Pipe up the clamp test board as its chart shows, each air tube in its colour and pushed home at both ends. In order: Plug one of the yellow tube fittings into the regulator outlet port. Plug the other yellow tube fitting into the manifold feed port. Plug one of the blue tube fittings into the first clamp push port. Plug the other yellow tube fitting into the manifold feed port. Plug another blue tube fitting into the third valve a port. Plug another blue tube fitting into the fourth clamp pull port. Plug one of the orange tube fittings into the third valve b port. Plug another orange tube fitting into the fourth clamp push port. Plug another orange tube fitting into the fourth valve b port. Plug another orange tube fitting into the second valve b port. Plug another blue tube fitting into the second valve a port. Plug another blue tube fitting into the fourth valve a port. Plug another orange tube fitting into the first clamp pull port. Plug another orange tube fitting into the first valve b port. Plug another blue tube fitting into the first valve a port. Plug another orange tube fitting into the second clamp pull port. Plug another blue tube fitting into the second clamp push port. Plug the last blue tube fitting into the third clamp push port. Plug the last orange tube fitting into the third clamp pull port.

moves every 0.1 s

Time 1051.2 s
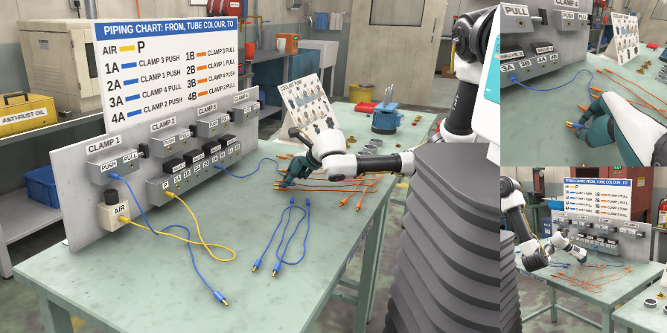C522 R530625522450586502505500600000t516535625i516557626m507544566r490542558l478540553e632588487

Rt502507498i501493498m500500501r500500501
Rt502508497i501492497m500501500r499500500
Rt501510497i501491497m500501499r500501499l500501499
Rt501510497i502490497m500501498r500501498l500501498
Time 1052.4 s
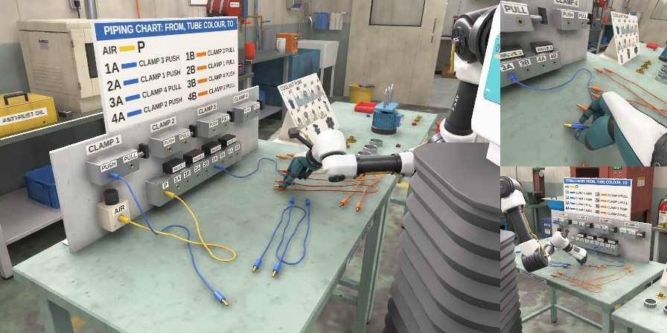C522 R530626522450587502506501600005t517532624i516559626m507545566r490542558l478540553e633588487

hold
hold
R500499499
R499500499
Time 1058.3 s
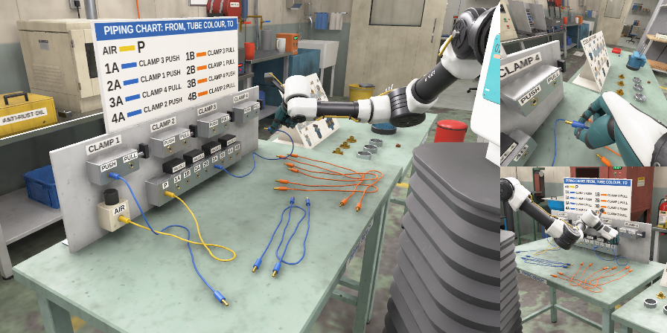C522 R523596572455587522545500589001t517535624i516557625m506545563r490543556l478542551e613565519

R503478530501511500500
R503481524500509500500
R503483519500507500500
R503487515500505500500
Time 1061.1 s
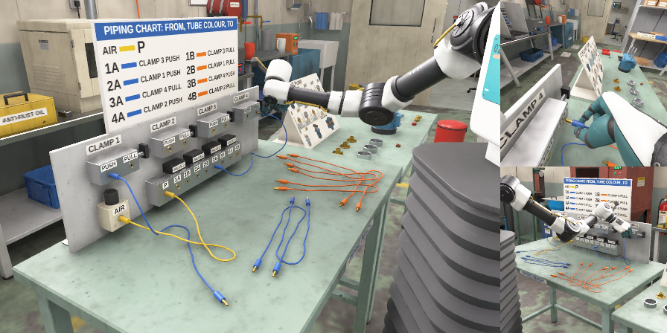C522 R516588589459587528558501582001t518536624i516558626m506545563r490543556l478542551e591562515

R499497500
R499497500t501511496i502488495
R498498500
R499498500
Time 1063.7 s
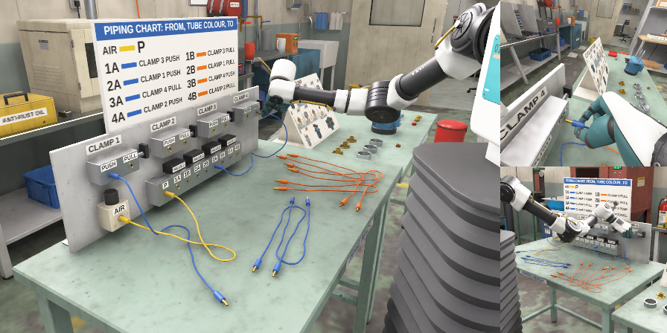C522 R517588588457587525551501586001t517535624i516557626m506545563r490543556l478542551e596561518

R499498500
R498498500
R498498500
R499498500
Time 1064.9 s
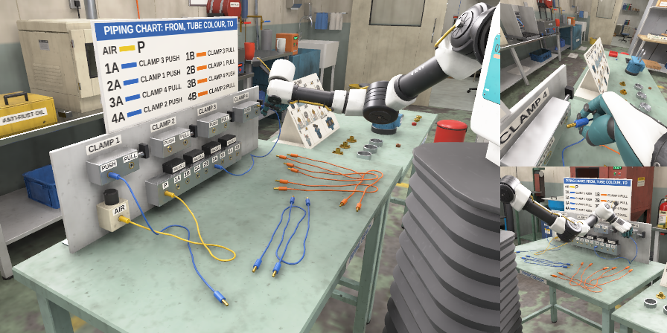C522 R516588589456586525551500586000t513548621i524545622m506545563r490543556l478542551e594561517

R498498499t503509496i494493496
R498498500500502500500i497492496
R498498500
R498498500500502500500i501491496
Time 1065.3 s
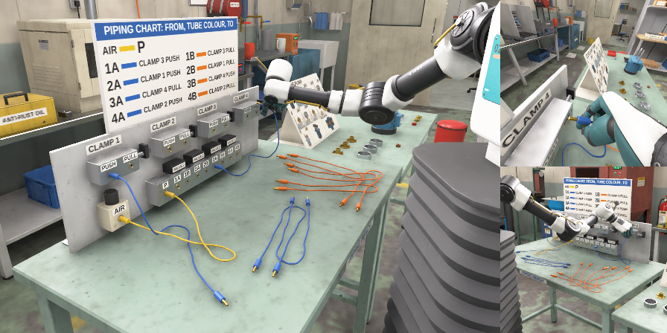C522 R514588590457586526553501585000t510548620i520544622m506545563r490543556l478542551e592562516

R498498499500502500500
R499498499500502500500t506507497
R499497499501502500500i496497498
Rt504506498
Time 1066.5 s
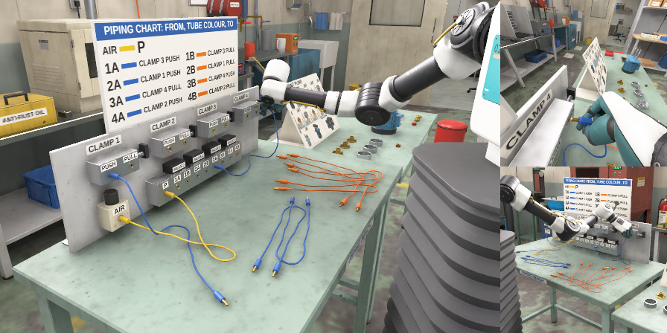C522 R514588590458586528555500583000t508550619i518542621m506545563r490543556l478542551e589562514

R507498495
R509499494
R511501493
R512504492
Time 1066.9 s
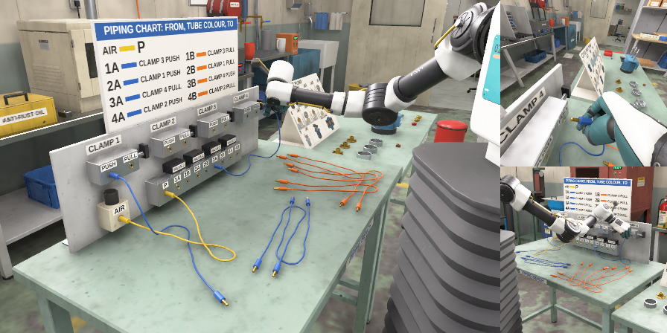C522 R517589588458586528555500583000t508550619i518542621m506545563r490543556l478542551e594562516

R508505491499498498500
R503505491498496496500
R500506488497493495500
R498508484497492494500
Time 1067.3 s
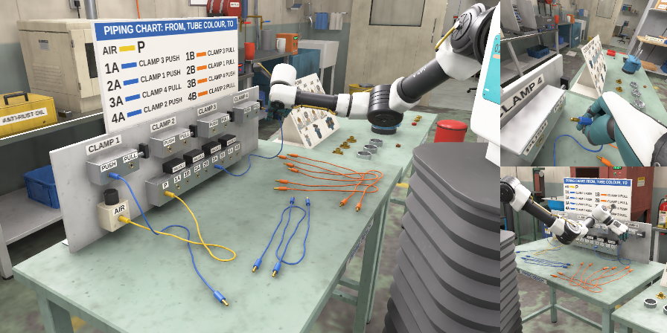C522 R518592583461589523550500587000t508550619i519542621m506545563r490543556l478542551e597563517

R497509483497491494500
R496510481497490494500
R496510480498489495500
R497510479499489496500
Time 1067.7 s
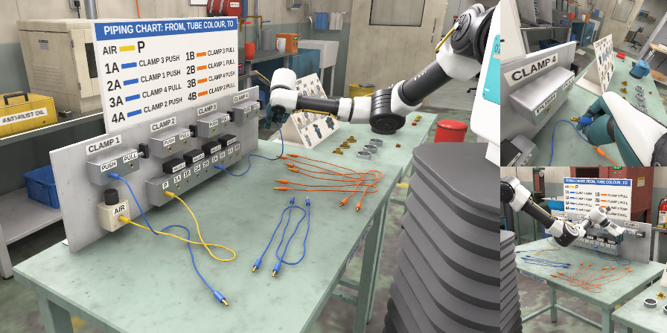C522 R517597575465593514537499593000t508550619i519542621m506545563r490543556l478542551e598566515

R497510479499489498500
R496511478499489498500
R496512477500488499500
R496512476500488499500
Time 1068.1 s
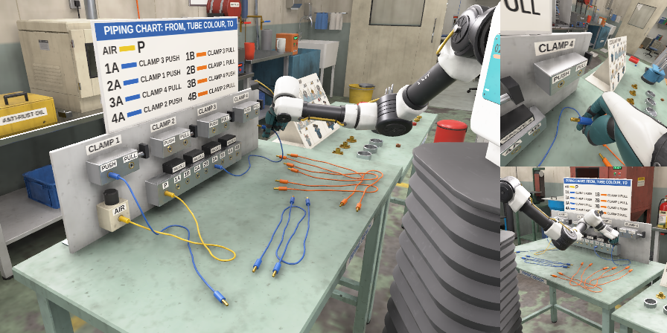C522 R515603566466594508521499598000t508550619i519542621m506545563r490543556l478542551e602569513

R496511477499488500500
R496510478499489500500
R497511477500489500500
R497511477500488500500
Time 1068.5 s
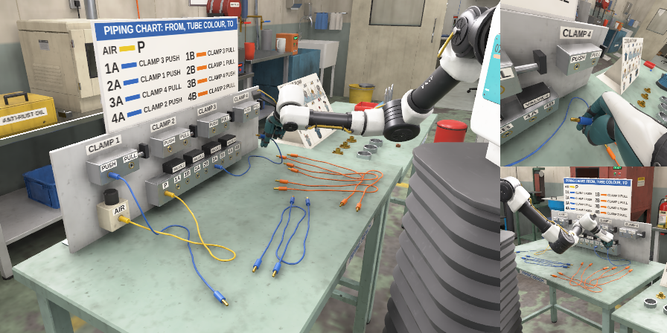C522 R513608557466594502505499600000t508550619i519542621m506545563r490543556l478542551e607572511

R497512477499488500500
R497511477499488500500
R497511477500488500500
R498510477500489500500
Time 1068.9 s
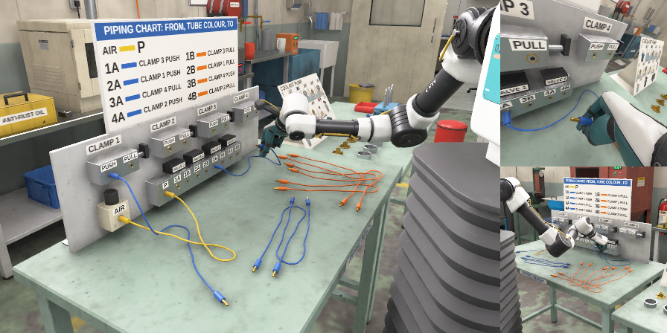C522 R512613548466594496488500599000t508550619i519542621m506545563r490543556l478542551e611576508

R499509477500489500500
R499509477500488500500
R499509477499488500500
R499509475499488500500
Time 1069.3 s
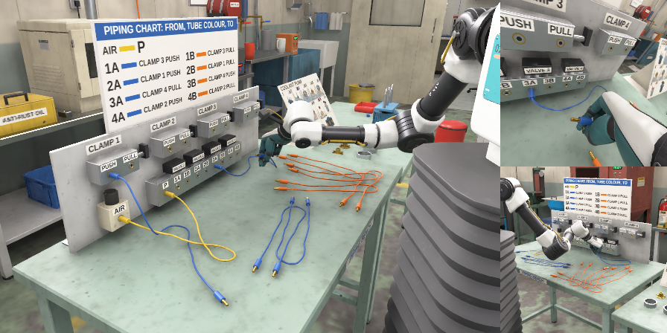C522 R512618538468594490471501596000t508550619i519542621m506545563r490543556l478542551e614578505

R500510475500489500500
R500511475500489500500
R500511475500488500500
R500510476500488500500
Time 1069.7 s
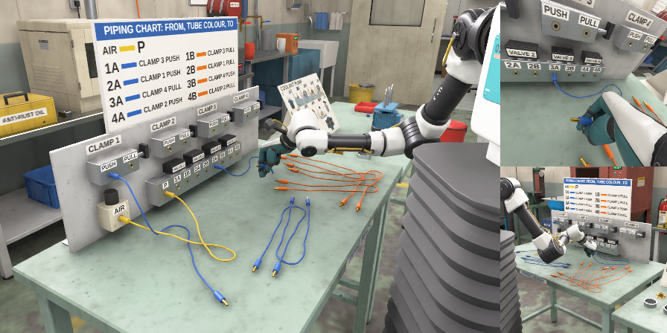C522 R512623528470594485456501590000t508550619i519542621m506545563r490543556l478542551e617582501

R501508479500490501500
R502507481500491501500
R502505484500493500500
R501503488500495500500
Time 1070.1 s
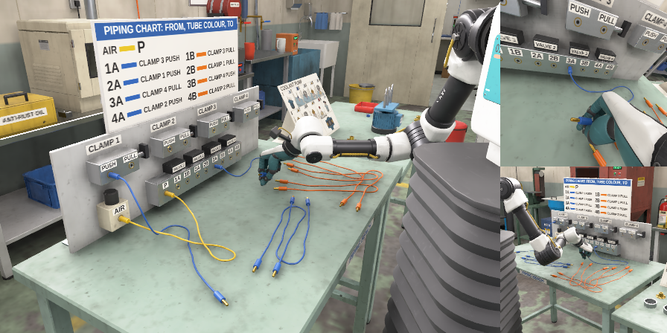C522 R512626521471594481446500584000t508550619i519542621m506545563r490543556l478542551e620584497

R500502493
hold
hold
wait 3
R499499500
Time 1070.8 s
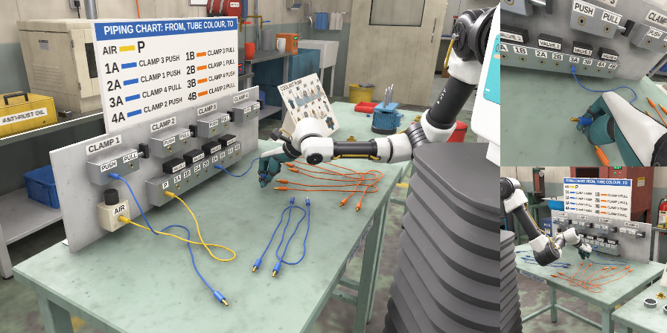C522 R512626520471594481445500583000t508550619i519542621m506545563r490543556l478542551e620584496

hold
hold
hold
R500501499
R501503499
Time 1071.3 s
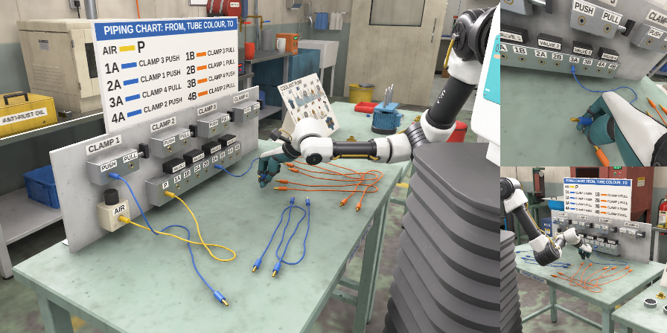C522 R512627520471594481445500583000t508550619i519542621m506545563r490543556l478542551e620584496

R501504499
R500504499
R500502499
hold
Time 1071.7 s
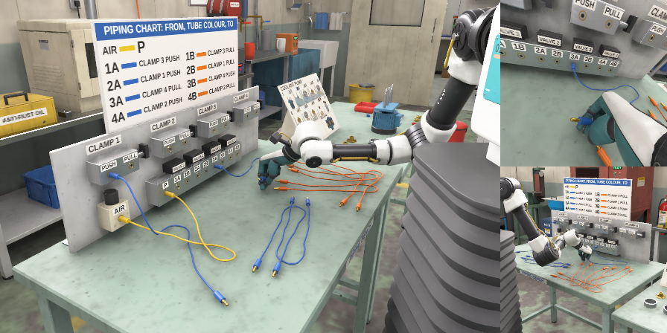C522 R512629520471594481445500583000t508550619i519542621m506545563r490543556l478542551e620585495

hold
Rt508503499i501496498r500500501
Rt507492503i498509502m500499505r500500503l500500502
Rt505479505i497522505m500500507r500498507l501497505
Rt504475505i497527505m500499509r500497508l501496506
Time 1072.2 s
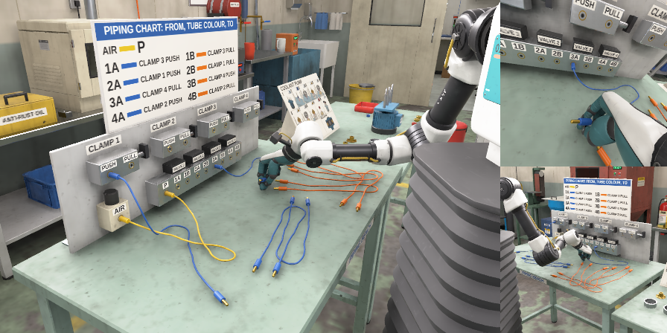C522 R512629520471594481445500583000t508547620i518546621m506544567r490542559l478541553e620585495

Rt505476505i496527505m500498506r500498506l501498506
Rt504485502i498512501m500499504r500499503
Rt503490501i499503500r500500502
Rt503493500l500500501
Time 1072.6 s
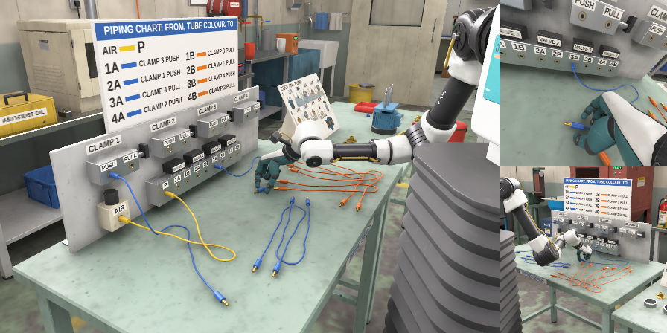C522 R512629520471594481445500583019t515523624i515571626m506543574r490540565l479539559e620585495

Rt502495500m500500501
Rt500499500i500499499
Rt499503500
Rt498504500
Rt499506499i501495499m500500499
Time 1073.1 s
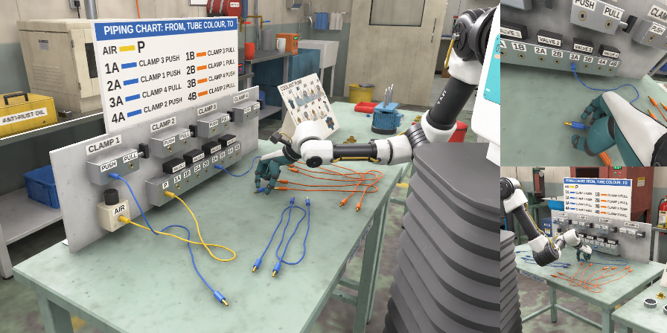C522 R512629520471594481445500583020t516521624i515570625m506543574r490540566l479539560e620585495

Rt499513498i501488498m500500497r500500497l500500498
Rt500519495i502482495l501500497
Ri502486496m500500497r500500497
R500497499499500501500t499492502i498511503m500500502r500500502l500500502
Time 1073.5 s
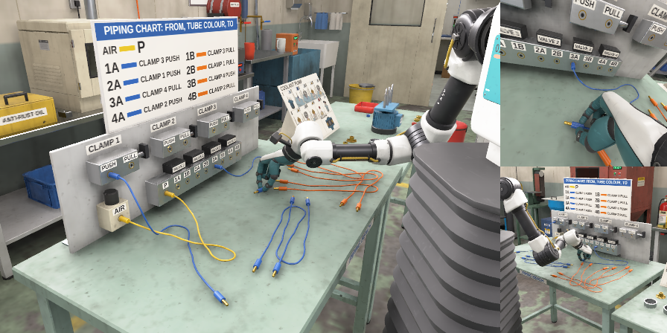C522 R512629520471594481445500583000t516535621i517556622m506543571r490540563l479539557e620585495

R500494500498500504500t499487503i498516504r500500502l500500502
R501491500497500506500t499486503i498517503r500500502
R501488500495500507500t500495501i499505501r500500501l500500501
R501488500495500508500i500499500m500500501
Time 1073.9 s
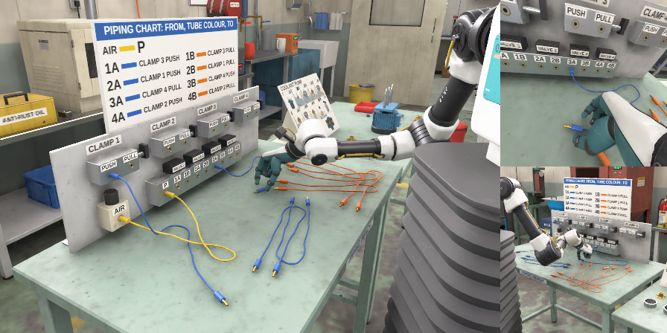C522 R512625520464590476445500583021t515522625i515573626m506543574r490540565l479539559e623583499

R501490500495500507500t500502500
R501493499496500505500
hold
hold
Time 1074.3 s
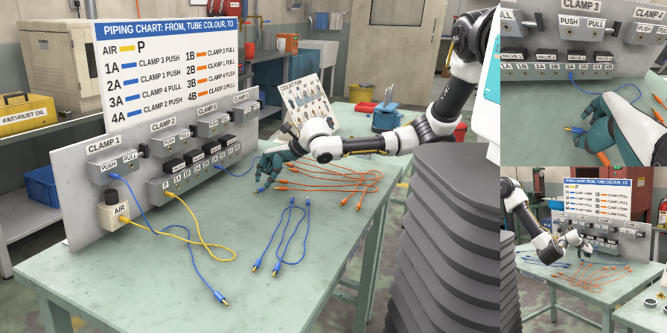C522 R512623520458586472445501583018t515524625i515570626m506543574r490540566l479539560e627580503

hold
R499501499501495500500
R498504499501490500500
R498506498500488500500
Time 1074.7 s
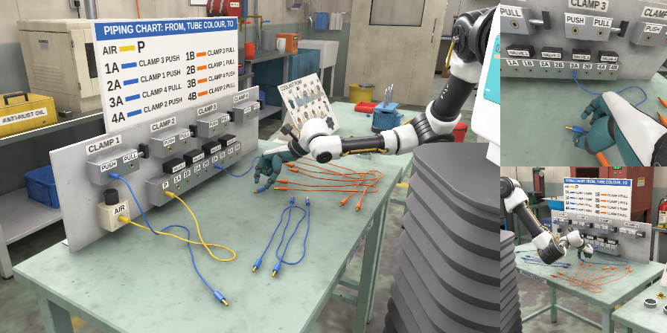C522 R512625520460587470439500579018t515524625i515570626m506543574r490540566l479539560e626579504

R498505498500489500500
R499505498500493500500
R500506499500497500500
R500506499
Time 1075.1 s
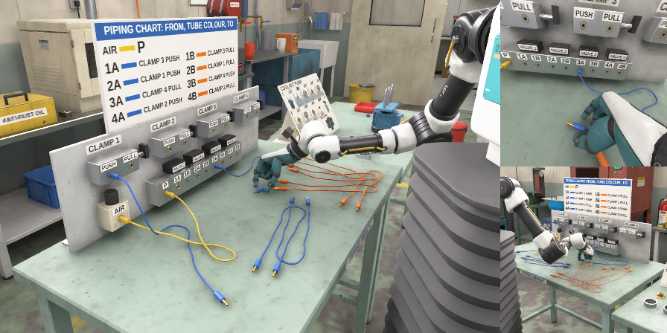C522 R512628520464587465431500572018t515524625i515570626m506543574r490540566l479539560e626578505

R500504499
R500503499
R500502500
hold
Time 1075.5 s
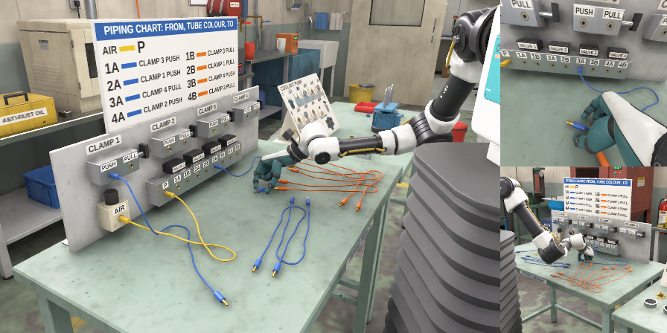C522 R512629520464586465431500572018t516524625i515570626m506543574r490540566l479539560e626579504

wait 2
Rt499505500i500494500
hold
Ri500493500
Rt499506500i500493500
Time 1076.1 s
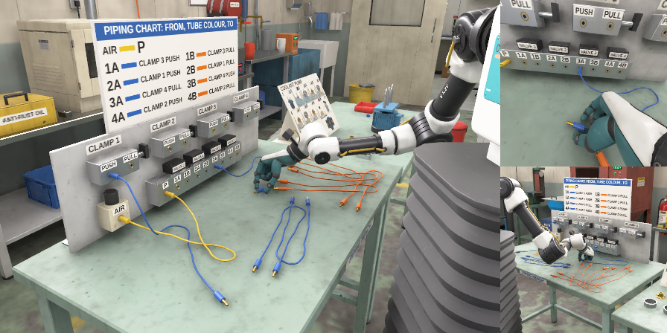C522 R511629520464586465431500572012t516527625i515565626m506543574r490540566l479539560e625579504

Rt499506500i501493500
Ri501492499
Rt499506499i501492499
Rt498506499i500494499
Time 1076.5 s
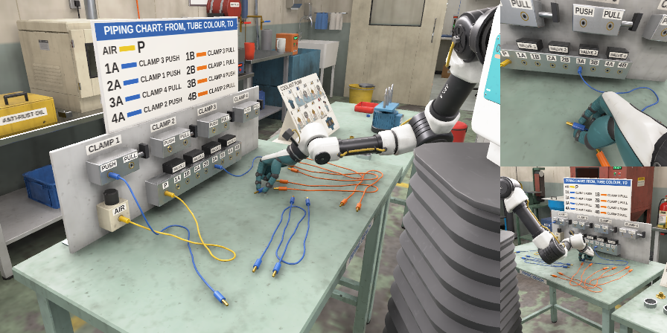C522 R512629520464586465431500572004t517531625i516557626m506543574r490540566l479539560e625579504

Rt498506499i500495500
Rt498504499i500497499m500500499
Rt499508497i501493497m500500498r500500498l500501498
Rt499513496i502489495m500500497r500500497l501500497
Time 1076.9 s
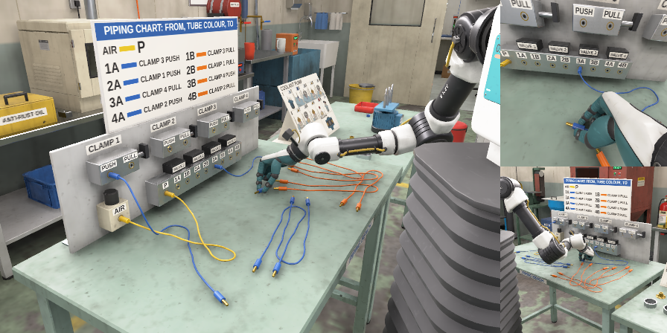C522 R512629520464586465431500572002t517532625i516555626m506543574r490540565l479539559e625579504

Rm500500497l501500497
Ri502489496m500500497r500500497l501500497
Rm500500497r500500497
R500501499m500500497l500500498
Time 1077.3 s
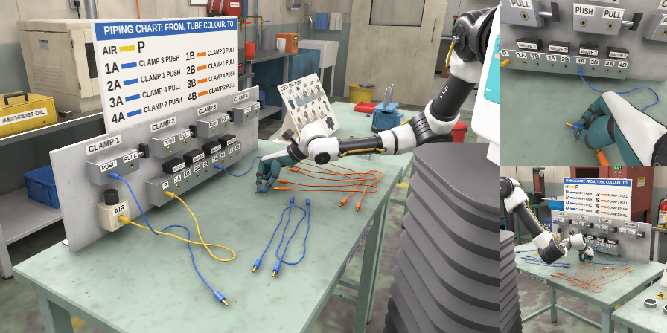C522 R512629520464586465431500572001t517533625i516555625m506543569r490540561l480539555e625579504

Rm500500497r500500497l500500498
hold
R500500499m500500497r500501497l500501498
R501498499
R501497499
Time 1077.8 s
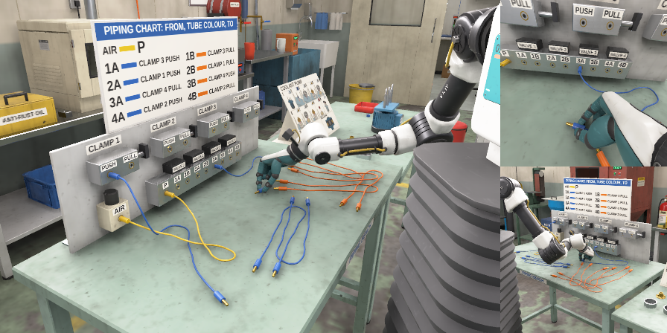C522 R512629520464587465431500573000t516534624i516555625m507544565r490541558l479540553e626579505

R500496499t499510497i501490497m500501498r500501499l500501499
R499495499t500506498i501494498
R499494499t501505499i501495498m500501500r499502500l500501500
R500493499r499501501l500500501
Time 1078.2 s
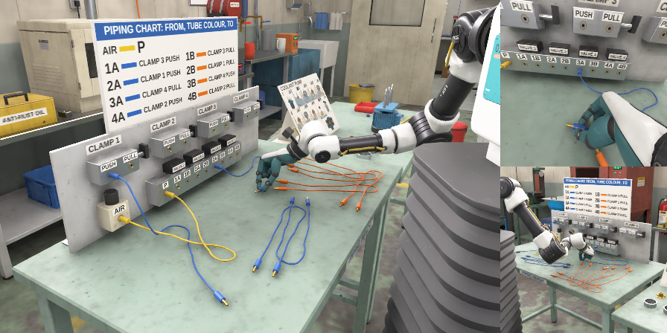C522 R511627520464587465431500573002t516533625i516555625m507545564r490542557l479541552e626578505

R501493499m500500502
R504493499500503500500m500499502r500500501l500499501
R508494500500507500500
R512493501500511500500
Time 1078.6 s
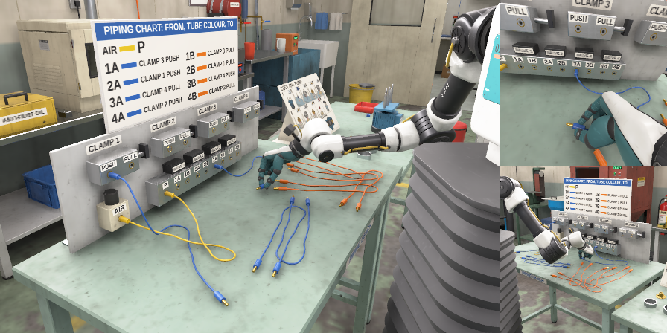C522 R513625520462587467435500576001t516533625i516555625m507544566r490542558l478540553e628577506

R514492501500513500500
R515494500500514500500
R515496500500515500500
R515498500500515500500r500500501l501500501
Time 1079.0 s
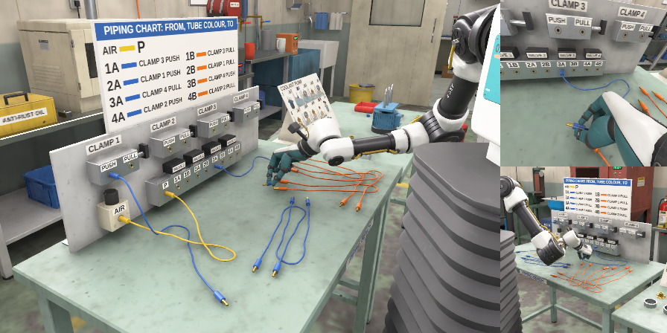C522 R520623521456586476453500588001t516533625i516555625m507544567r490542558l478540553e633577505

R515499501500515500500
R515500501500515500500
R514501501500515500500
R512502501500513500500
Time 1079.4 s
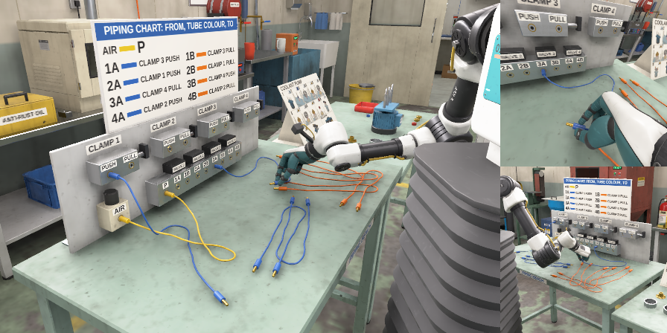C522 R526624522452586486473500596001t516533625i516555625m507544567r490542559l479540554e636579501

R511502500500511500500
R509502500501509499500
R506501500501506499500
R503500500500504500500
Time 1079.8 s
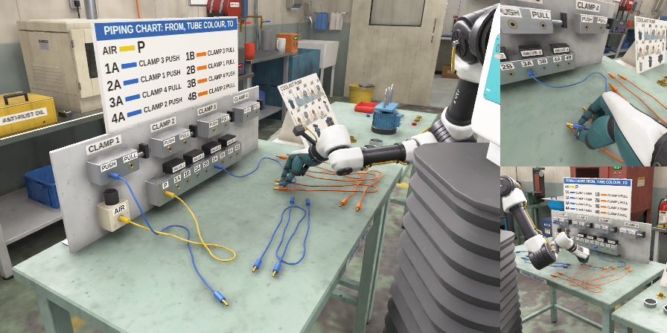C522 R529625523451587492484500599001t516533625i516555625m507544567r490542559l479540554e637582497

hold
hold
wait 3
R499499498
hold
